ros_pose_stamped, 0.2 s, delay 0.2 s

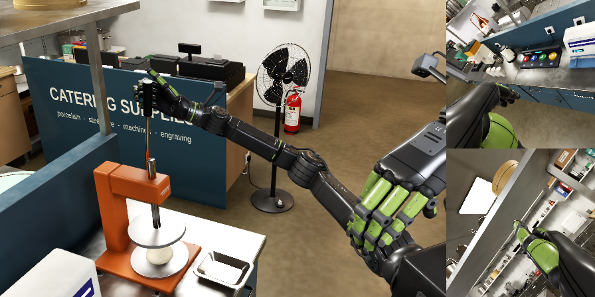R 472 -731 577, 90 36 23, 28 -91 30, 0, tips 64 96 80, 23 81 105, 5 85 111, -14 78 106, -32 68 91. L 296 -7 643, 0 0 -100, -100 0 0, 96, tips 15 12 123, 21 -106 124, 4 -106 125, -13 -107 122, -28 -104 102. Camera 653 301 970, -33 -82 -47, -93 37 0
right_pose: {position: {x: 0.4720, y: -0.7306, z: 0.5774}, orientation: {x: -0.583, y: -0.211, z: -0.784, w: 0.023}}
right_gripper: {position: 0.0000}
right_thumb: {thumb_x: 0.0640, thumb_y: 0.0957, thumb_z: 0.0799}
right_index: {index_x: 0.0229, index_y: 0.0810, index_z: 0.1046}
right_middle: {middle_x: 0.0048, middle_y: 0.0846, middle_z: 0.1112}
right_ring: {ring_x: -0.0135, ring_y: 0.0783, ring_z: 0.1058}
right_little: {little_x: -0.0318, little_y: 0.0678, little_z: 0.0913}
left_pose: {position: {x: 0.2962, y: -0.0069, z: 0.6425}, orientation: {x: -0.707, y: 0.707, z: 0.001, w: 0.000}}
left_gripper: {position: 0.0960}
left_thumb: {thumb_x: 0.0150, thumb_y: 0.0120, thumb_z: 0.1231}
left_index: {index_x: 0.0211, index_y: -0.1056, index_z: 0.1242}
left_middle: {middle_x: 0.0040, middle_y: -0.1062, middle_z: 0.1253}
left_ring: {ring_x: -0.0126, ring_y: -0.1069, ring_z: 0.1215}
left_little: {little_x: -0.0282, little_y: -0.1044, little_z: 0.1022}

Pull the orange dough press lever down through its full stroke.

right_pose: {position: {x: 0.4754, y: -0.7455, z: 0.5809}, orientation: {x: -0.589, y: -0.193, z: -0.785, w: 0.016}}
right_thumb: {thumb_x: 0.0633, thumb_y: 0.0959, thumb_z: 0.0800}
right_index: {index_x: 0.0230, index_y: 0.0805, index_z: 0.1044}
right_middle: {middle_x: 0.0047, middle_y: 0.0845, middle_z: 0.1112}
right_ring: {ring_x: -0.0135, ring_y: 0.0782, ring_z: 0.1058}
right_little: {little_x: -0.0318, little_y: 0.0688, little_z: 0.0907}
left_pose: {position: {x: 0.2952, y: -0.0071, z: 0.6427}, orientation: {x: -0.707, y: 0.707, z: 0.000, w: 0.000}}
